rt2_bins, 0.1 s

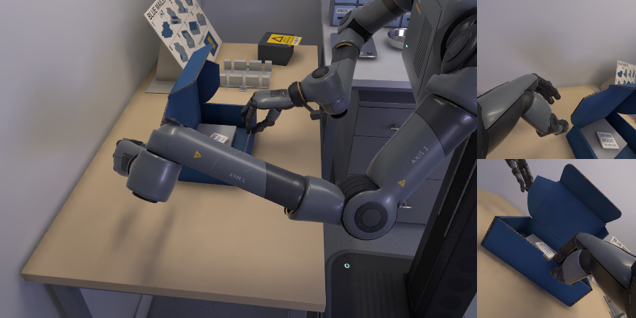R 477 -33 68, 43 3 -90, 90 5 43, 0, tips 16 40 123, 24 54 125, 6 54 124, -13 54 121. L 660 211 161, -11 -81 -57, -99 14 -1, 47, tips 17 -15 123, 26 -78 125, 6 -79 125, -15 -79 121. Base. Camera 348 865 699, 14 -76 -63, -99 -16 -3

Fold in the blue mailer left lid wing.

0 128 128 128 128 128 128 255 128 127 129 128 128 128 128 128 128 127 129 128 137 126 126 123 128 127 131 128 128 128 128 128 128 128 128 128 128 128 128 128 128 128
